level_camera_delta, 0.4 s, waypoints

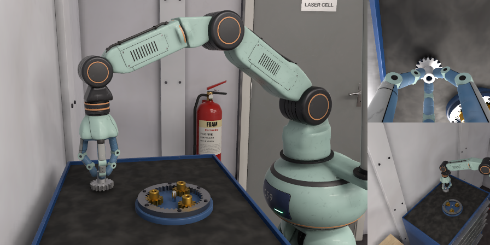R -208 318 862, 1 100 0, 98 -1 -19, 16, tips 0 -16 147, 15 9 147, -13 8 146. Base. Camera 364, 0 22 98, 100 0 0

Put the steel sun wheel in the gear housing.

R537458480500501500485t500513494i484490491m515492492
